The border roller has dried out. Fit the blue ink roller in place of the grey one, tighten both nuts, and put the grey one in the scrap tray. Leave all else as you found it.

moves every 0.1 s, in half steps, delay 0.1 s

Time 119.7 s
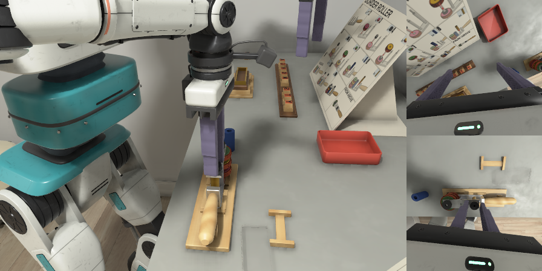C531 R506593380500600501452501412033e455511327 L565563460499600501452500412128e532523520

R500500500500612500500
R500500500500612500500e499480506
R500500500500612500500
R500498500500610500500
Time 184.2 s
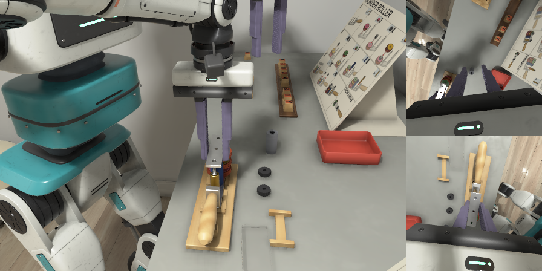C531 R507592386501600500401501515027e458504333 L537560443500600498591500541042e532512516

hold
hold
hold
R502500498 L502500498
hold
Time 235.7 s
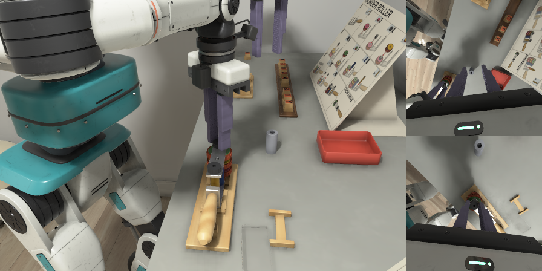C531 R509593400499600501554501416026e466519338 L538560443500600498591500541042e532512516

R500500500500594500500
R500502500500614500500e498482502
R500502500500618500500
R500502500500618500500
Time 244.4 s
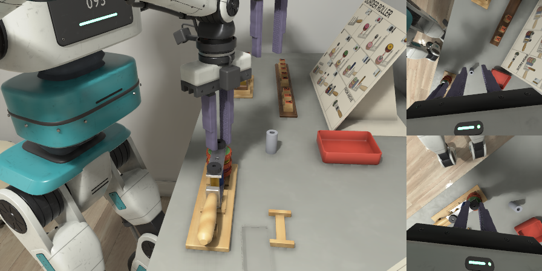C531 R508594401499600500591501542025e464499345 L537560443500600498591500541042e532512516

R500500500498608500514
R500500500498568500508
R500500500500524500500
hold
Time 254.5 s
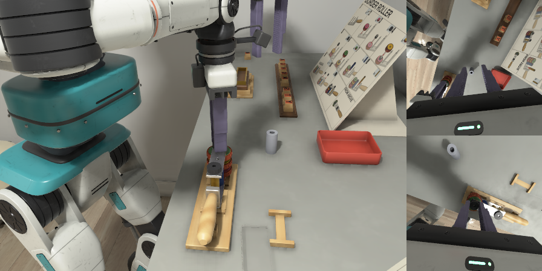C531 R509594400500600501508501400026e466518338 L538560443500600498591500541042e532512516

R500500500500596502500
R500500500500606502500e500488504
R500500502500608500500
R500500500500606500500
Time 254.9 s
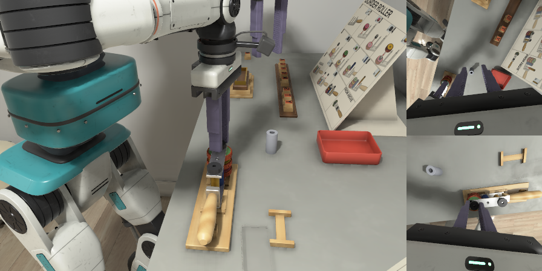C531 R509594400500600501441501419026e466516339 L538561443500600498591500541042e532512516

R500500500500606500500
R500500500500608500500e499482504
R500500500500606500500
R500498500500606500500
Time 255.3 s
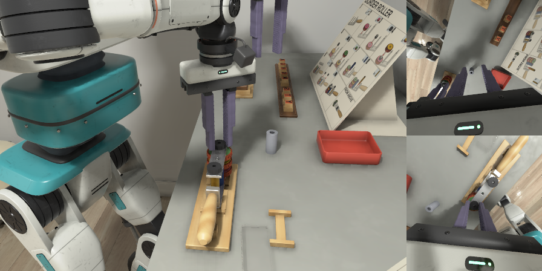C531 R509594400501600500401501487026e466513340 L538561443500600498591500541042e532512516

R500498500500606500500
R500498500500608500500
R500500500500608500500
R500500500500606500500
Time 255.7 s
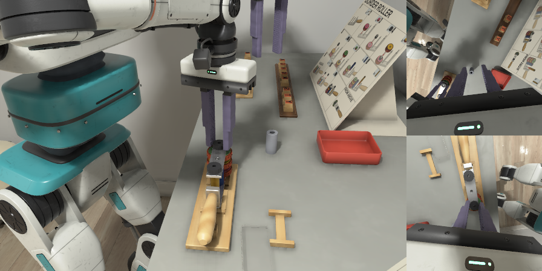C531 R508594400501600500423501563026e466511340 L538560443500600498591500541042e532512516

R500500500500606500500e499478508
R500500502500606500500
R500500502500606500500
R500500502500608500500
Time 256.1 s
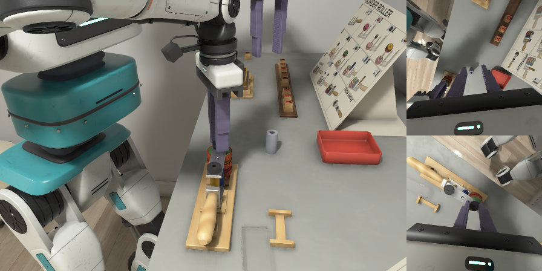C531 R508594400500600499492501600026e465506342 L538560443500600498591500541042e532512516

R500500502500596500500
R500500502500574500500
R500500500500560500500
R500500500500556500500
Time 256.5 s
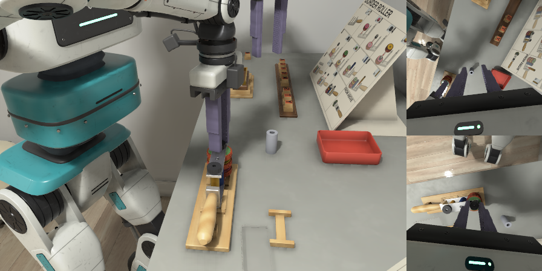C531 R508594400500600499555501584026e465504343 L538561443500600498591500541042e532512516

R500500500500554500500
R500500500500556500500
R500500500500544500500
R500500500500522500500
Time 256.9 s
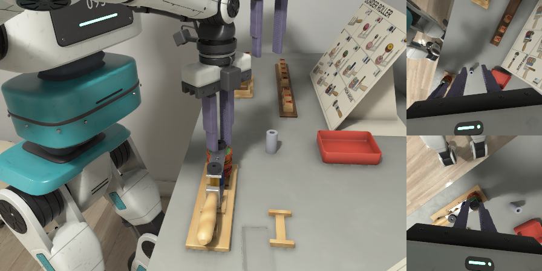C531 R508594401499600499583501556026e465502344 L538560443500600498591500541042e532512516

hold
hold
R500498500500516500500
R500498500500532500500e499486508
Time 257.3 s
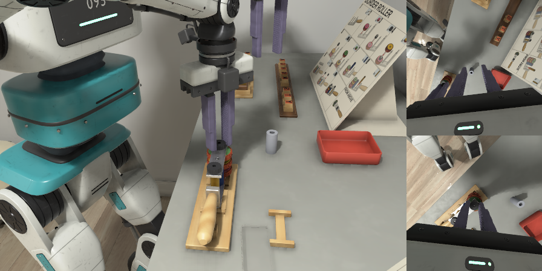C531 R508594401499600499586501551026e465501344 L538560443500600498591500541042e532512516

R500500500500538500500
R500500500500538500500
R500500500500524500500
hold
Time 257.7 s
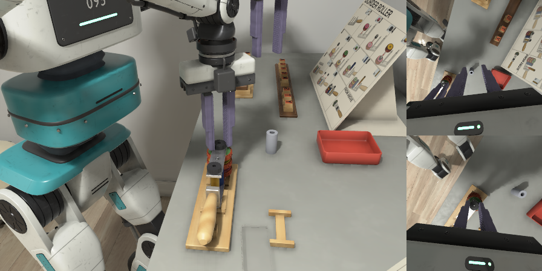C531 R509594401499600500597501526025e464499345 L538560443500600498591500541042e532512516

hold
R500500500500502500500
hold
hold
R500500500500502500517
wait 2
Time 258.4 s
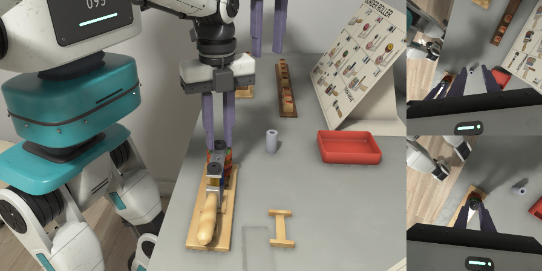C531 R509594401499600500597501525026e464499345 L538560443500600498591500541042e532512516

hold
hold
hold
R500486498 L501508494500508500500
R498462496 L502524484500524500500
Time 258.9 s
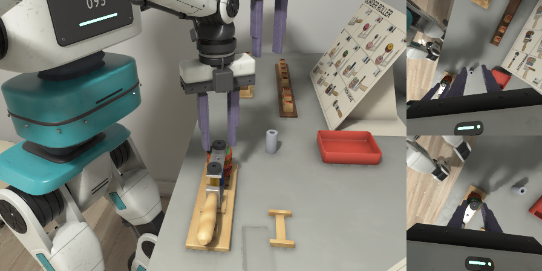C531 R508594401499600499597501524042e464498345 L538561442500600498591500540042e532512516

R480446486500498500500 L502546469500542500500
R450442472500494500500 L505568457500560500500
R428442458500490500500 L508580447500572500500
R422446453500488502500 L507584443500578500500
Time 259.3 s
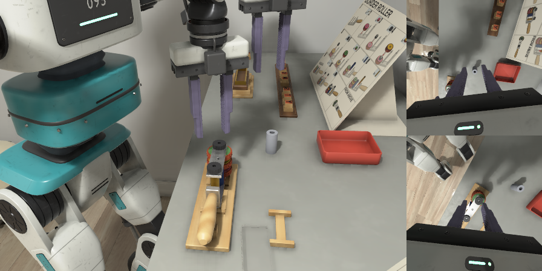C531 R501582396500600499596500527042e454491337 L538573435499600499600501505042e536518508

R430454458500490502500 L506578447498572498500
R448466470500492502500 L505566455498558498500
R468480482498494502500 L504552467498540500500e507516471
R485492492 L502542484498520500500
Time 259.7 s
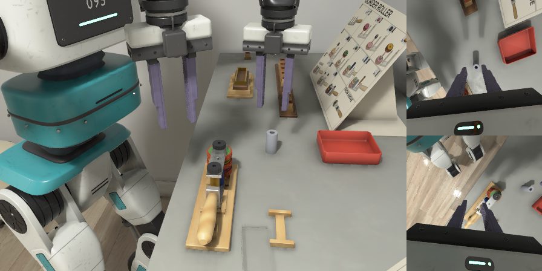C531 R489574389500600500594500533042e444488330 L539587425499600499592501460042e538523501

L501526494500506498500
hold
L500502500
L500500500498500500500
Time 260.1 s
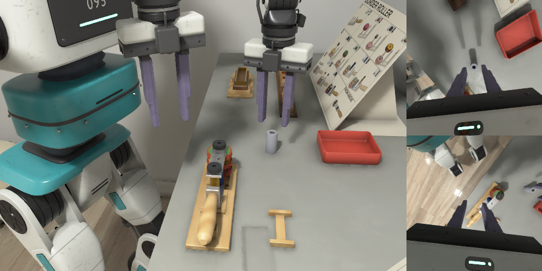C531 R487572388499600499594501534042e442488329 L539593423499600499588500452042e539525498

hold
hold
L500516500
L498532500
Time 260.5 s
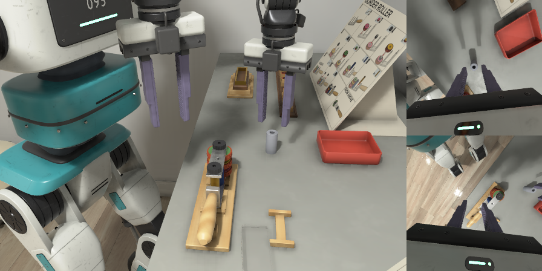C531 R487573388499600499594501534042e442488329 L539593423499600498588500452042e538525499

L498538500
L498534500
L500532500
L500528500
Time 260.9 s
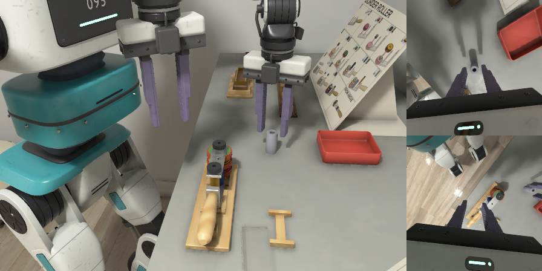C531 R487573388499600499594501534042e442488329 L539601423499600498588500452042e539529499

L500518500
L500506500
hold
L500500500500500500479
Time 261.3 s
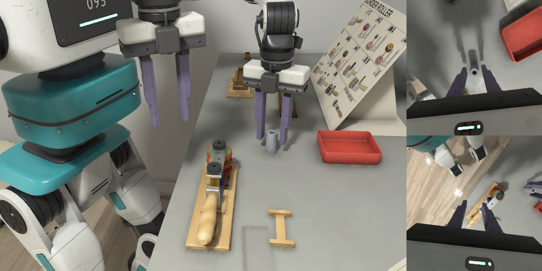C531 R487573388499600499594501534042e442488329 L539605423499600498588500452042e539530499

hold
hold
hold
hold
hold
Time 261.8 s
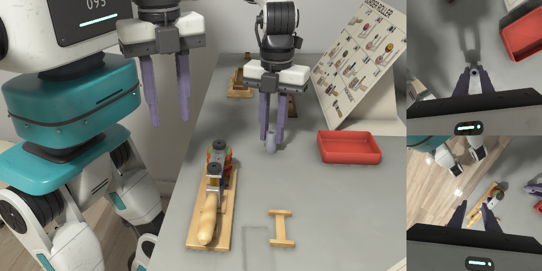C531 R487573388499600499594501534042e442488329 L539605423499600498588500452025e539530499

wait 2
L498478500
L500454500
L512446499500496500500
L528452499502490500500
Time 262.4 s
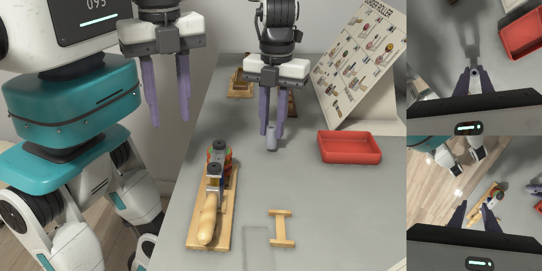C531 R487573388499600499594501534042e442488329 L539598423499600498588500452025e539527499

L562468494502480500500
L594484491500468500500
L613490488500462500500
L624488489500458498500
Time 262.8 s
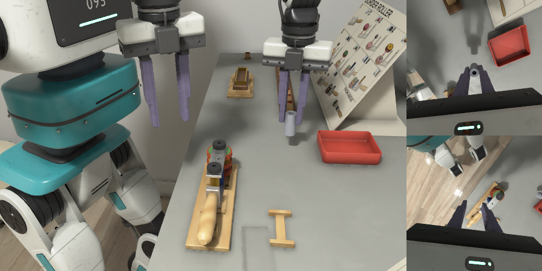C531 R487573388499600499594501534042e442488329 L555592422498600499595501469025e539525494

L622486491500458498500
L610490493500462496500
L576508495500474496500
L542522497500486496500
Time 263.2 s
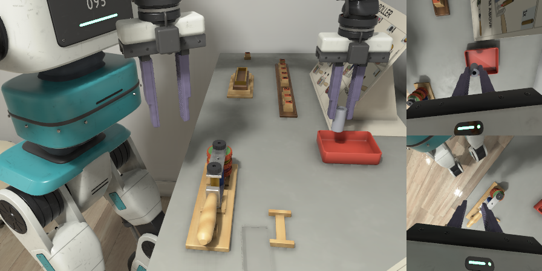C531 R487573388499600499594501534042e442488329 L577590420498600498600502496025e539525484

L520518498
L506506499
hold
hold
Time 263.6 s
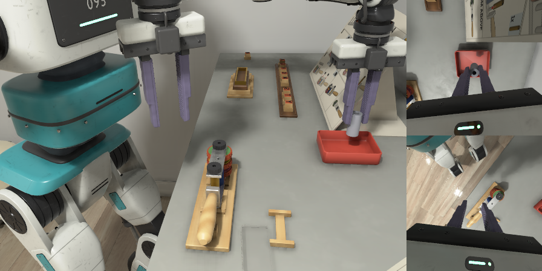C531 R487573388499600499594501534042e442488329 L583593419500600498600501502025e539526481

L500516500
L498532500
L498540500
L498538500
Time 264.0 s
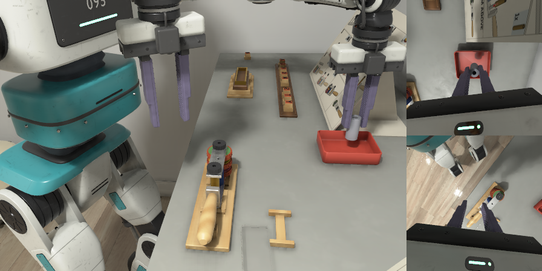C531 R487573388499600499594501534042e442488329 L582596419499600498600501502025e539528481

L500534500
L500524500
L500512498
L500504500
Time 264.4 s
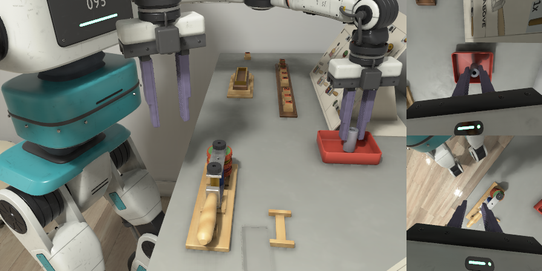C531 R487573388499600499594501534042e442488329 L582604419499600498600501502025e539531481

hold
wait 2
L500500500500500500521
hold
hold
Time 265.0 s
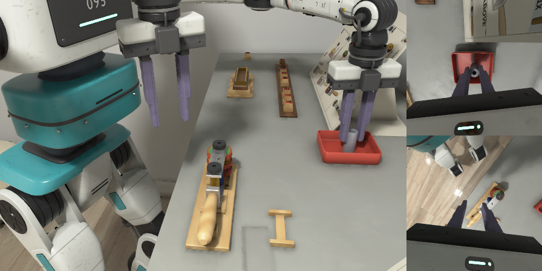C531 R487573388499600499594501534042e442488329 L582604419500600498600500502025e539531481

hold
hold
hold
L500496500
L500474500
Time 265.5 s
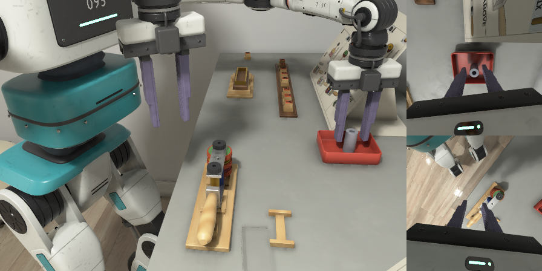C531 R487573388499600499594501534042e442488329 L582604419500600498600500502046e539531481

Re500500498 L496448500500500500534e500468504
L485428506
L472420516
L447420529
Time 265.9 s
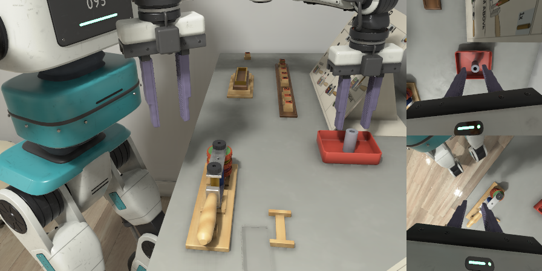C531 R487573388499600499594501534042e442488329 L580591420500600498600500502046e539524485

L424424542
L415428549
L419432548
L436446538
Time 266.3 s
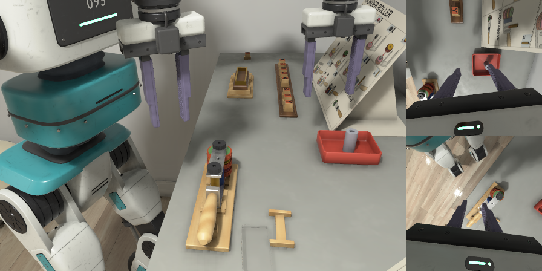C531 R487573388499600499594501534042e442488329 L564575429501600498600499502080e537517502

L457464525
L477484513
hold
L498500500
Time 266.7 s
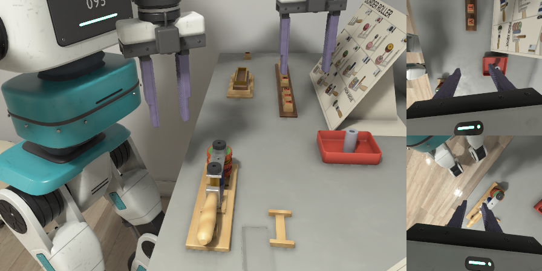C531 R487573388499600499594501534042e442488329 L556568434500600498600500502080e536516506

hold
hold
hold
hold
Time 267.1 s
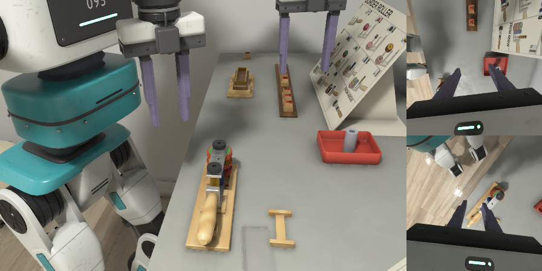C531 R487573388499600499594501534042e442488329 L556568434500600498600500502080e536516506

hold
hold
hold
hold
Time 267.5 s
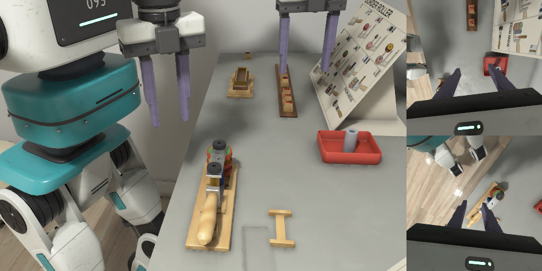C531 R487573388499600499594501534042e442488329 L556568434500600498600500502080e536516505

done
